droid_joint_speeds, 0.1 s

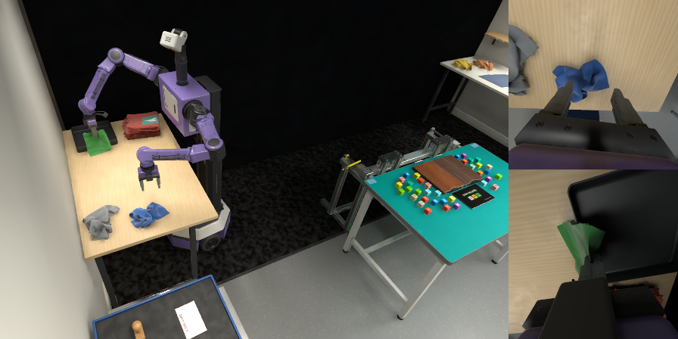R joints 123 39 22 94 -44 -55 48, 520 -329 907, 0 0 -100, -12 -99 0, 4. L joints 98 83 73 121 56 98 -97, 411 353 965, 0 0 -100, -97 25 0, 70. Torso joints 810. Base. Camera 761 1651 2219, -47 -60 -65, -83 56 8

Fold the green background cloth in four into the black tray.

[-0.05, 0.28, -0.03, -0.09, -0.12, -0.03, -0.21, 0.96, 0.01, 0.00, 0.00, 0.00, 0.00, 0.01, 0.00, 0.26, -0.004, 0.000, 0.000, 0.00]
